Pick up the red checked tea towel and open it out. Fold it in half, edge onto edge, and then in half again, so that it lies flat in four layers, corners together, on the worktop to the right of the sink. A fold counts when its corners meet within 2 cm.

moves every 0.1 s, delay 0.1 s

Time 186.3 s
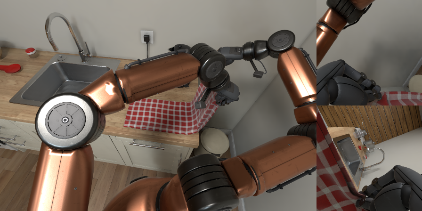C553 R559598377472589536408465515000t513530605i518541605m503539606r489539603e603591290 L552599329502595532401496516000t513466605i518457606m502457607r489460603e460560286 E464552

hold
hold
hold
hold
hold
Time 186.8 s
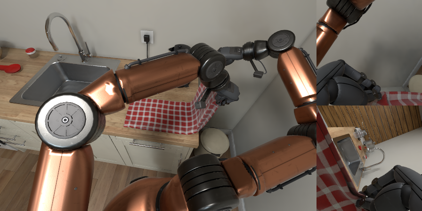C553 R559598377472589536408465515000t513530605i518541605m503539606r489539603e603591290 L552599329502595532401496516000t513466605i518457606m502457607r489460603e460560286 E464552

hold
hold
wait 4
R497500502 L497500500
R484497504500500499500 L485497502500500499500
R470495505 L471493505
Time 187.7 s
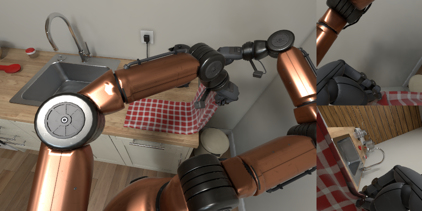C553 R558598378472589535408465515000t513530605i518541605m503539606r489539603e603591290 L551599329502595532401496516000t513466605i518457606m502457607r489460603e460560286 E464552

R462494505499500498500 L463492506499500498500
R461495505499500498500 L463494506499500498500e467504499
R462499506500500498500 L464497506500500498500
R464502506500500498500 L464500506500500498500
R464504505500500498500 L464502506499500498500
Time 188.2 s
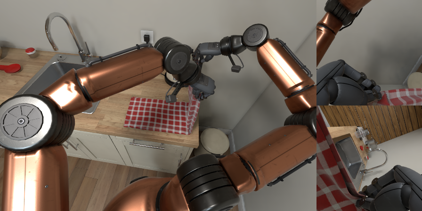C553 R538596381475590535406469515000t513530605i518540605m503539606r489539603e600585296 L532596333505595531401500516000t513466605i518457606m502457607r489460603e443560286 E464552

R465507505500500498500 L464505505499500498500
R467511506500500498500 L467511505499500498500
R470515506500500497500 L469517505500500498500
R471518504500500497500e491498515 L471520505500500498500
R472519503500500498500 L471522504499500497500
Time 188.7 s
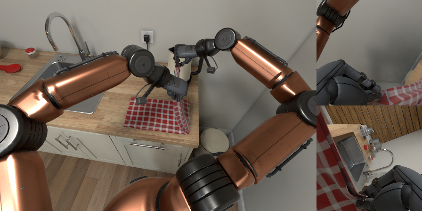C553 R521601384479592534405473515000t513530605i518540605m503539606r489539603e595580304 L516601336509595530401504516000t513466605i518457606m502457607r489461603e427565283 E464552

R473522502500500498500 L472524504499500497500
R474524502500500497500 L473525504500500497500e476523496
R475526503499500497500 L473526504500500497500e478525496
R474527503499500497500 L474527505499500497500e480525495
R476527504500500497500 L476529504499500497500
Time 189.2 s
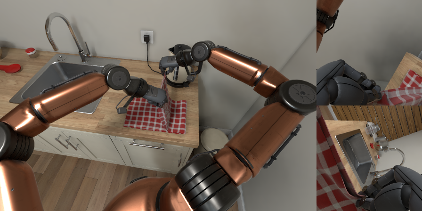C553 R505616386484593533404478516000t513530605i518540605m503539606r489539603e589579312 L499616339515594529402511516000t513466605i518458606m502457607r489461603e413576281 E464552

R479528504500500497500 L477530503500500497500
R479529504500500498500 L477529503500500497500
R479527503500500498500 L478525503499500497500
R486517502 L486514502
L495504500500500499500
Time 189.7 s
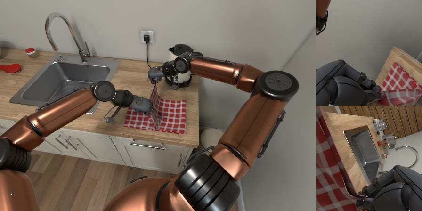C553 R494630388488594532403483516000t513530605i518540605m503539606r489539603e581579322 L488631341520594528403516516000t513466605i518458606m502457607r489461603e404590278 E464552

hold
hold
hold
hold
R492509500500500499500 L491508501500500499500
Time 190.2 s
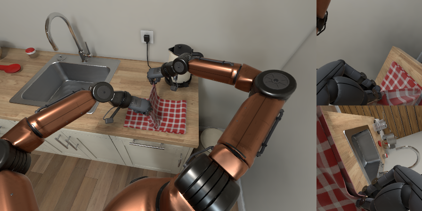C553 R493631388489594533403483516000t513530605i518540605m503539606r489539603e580579323 L487632341521594528403517516000t513466605i518458606m502457607r489461603e403591277 E464552

R484518501500500498500 L482516502500500498500
R479521502500500497500 L478519503499500497500
R479521501500500497500 L478519503499500496500
R481520500499500498500 L479520503500500497500
R482520500499500498500 L479521502500500497500
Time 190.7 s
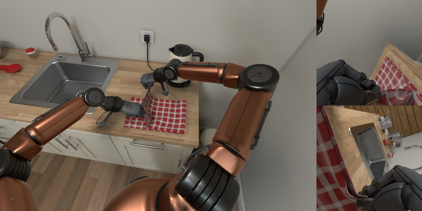C553 R484641389493594532402487516000t513530605i518540605m503539606r489539603e573579329 L477641343526593527404522516000t513466605i518458606m502457607r489461603e400599274 E464552

R482521501500500497500 L480522503499500497500
R481521502500500497500 L480521503499500497500e497524493
R481521502500500497500e481514514 L480521503500500497500e498523495
R480521503500500497500e484525513 L480522503500500497500
R480522503500500497500 L480522503499500496500
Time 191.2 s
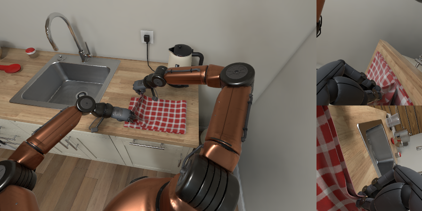C553 R474653390498595531402492516000t513530605i518540605m503539606r489539603e562583336 L466653345531591527405528516000t513466605i518458606m502457607r489461603e397611271 E464552

R482520502500500497500 L482519502499500496500
R489512500 L489511500
L497503499
hold
R501499500
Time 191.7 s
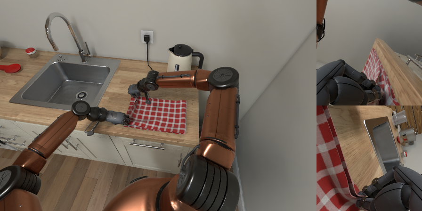C553 R468660391501595531401495516000t513530605i518540605m503539606r489539603e555590341 L460659345535590526407532516000t513467605i518458606m502457607r489461603e397618269 E464552

hold
hold
hold
R497503500499500499500 L497503500500500499500
R493507501499500498500 L493506501500500498500
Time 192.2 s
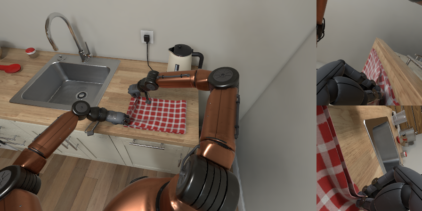C553 R468660391500595531401495516000t513530605i518540605m503539606r489539603e555590341 L460659345535590526407532516000t513466605i518458606m502457607r489461603e397617269 E464552

R491508502500500497500 L492508501500500497500
R492507503500500497500 L492509500500500497500
R493507502500500497500 L493509500499500497500
R494506501500500497500e492509503 L494509500499500497500
R497504500 L496506500
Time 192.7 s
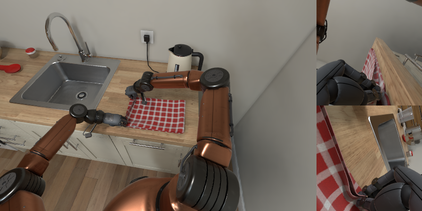C553 R464664392505595530401500516000t513531605i518541605m503539606r489539603e549593343 L456664346540588525408537515000t513466605i518458605m502457607r489461603e398622268 E464552

R499501500500500499500 L499502500500500499500
R500501500 L500499500
hold
hold
hold
R501500500 L503500498
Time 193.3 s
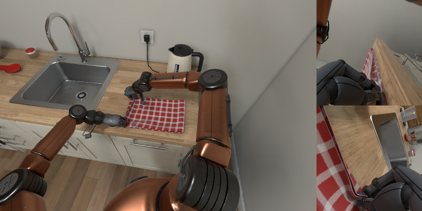C553 R463665392507595530401502516000t512531605i518541605m503539606r489539603e548594343 L455665346542587525409539515000t513466605i518458605m502457607r489461603e399623268 E464552

L506500498
R501500499
L501499499
hold
hold
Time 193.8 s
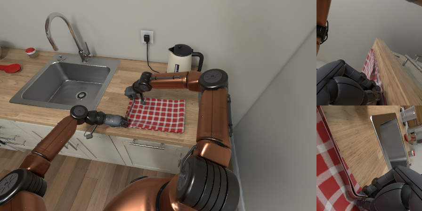C553 R463665392507595530401502516000t513531605i518541605m503539606r489539603e549594343 L457665345542587525409539515000t513466605i518458605m502457607r489461603e399623268 E464552

hold
Rt506539476i496476485m502488492 Lt506460474i497524486m502515491
R499499500t504529485i498486492m501496496r499506501 L500498500t503471484i498514493m501507495r500494501
R498497501t501504497i499507500m500515501r499515502 L499497500t500497496i500492500m500491498r498483501
R498495501t500485500i500521500m500522500r500523500 L499496500t499517499i499481500m500478500r499476501
R498493501500500501500t501480500i500519500m501519499r501522500 L498493500t499521500i499480500m501482499r500484499
R499490500t500480501i500519500m501515499r501512499 L496490500t500521501i499482499m501486499r502493498
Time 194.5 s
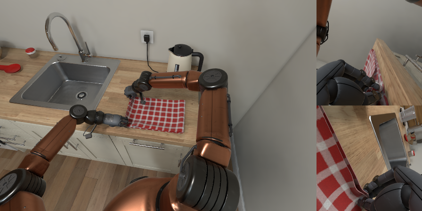C553 R463664392507595530401502516006t512531603i518548605m503551606r488552604e548594343 L456664345542587525409539515005t513468603i518451606m502448606r488446604e398622268 E464552

R500486500500500502500t500491500i500508500m500507499r501505499 L495487500t500509500i500492499m501495499r502495498
R500482501500500502500t500498500i500503500m500503500 L495483499500500501500i500498500
R500478502500500503500r500501499 L494478498500500502500r500496500
R500477502500500503500 L494476497501500503500
R500485501 L497484497
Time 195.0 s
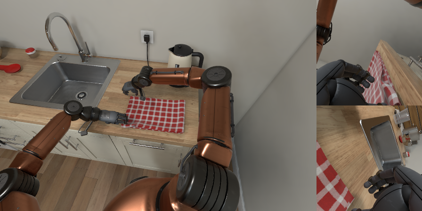C553 R462656393503595530401499516039t513513604i518565605m504565605r490565602e550590342 L453656345540588525409537515039t513486604i518435605m504435605r490435602e396617267 E464552

hold
hold
hold
R512482495501500503500 L488486494500500502500e493493493
R523465490501500505500 L477473487500500504500e486483487
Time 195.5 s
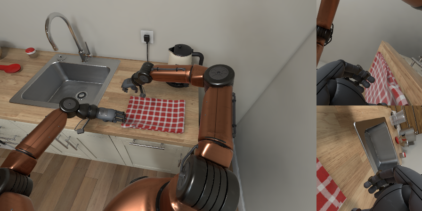C553 R462652393502595530401497516039t513514604i518565605m504565605r489565602e551589342 L453652344539589526408536516039t513486604i518435605m504435605r489435602e394614266 E464552

R529460489501500506500 L474468484501500505500e484478483
R529464490501500506500 L475470485501500505500
R531469489501500506500 L476473486500500504500
R533471485500500505500 L479476486500500504500
R535473482500500505500 L482480487501500504500
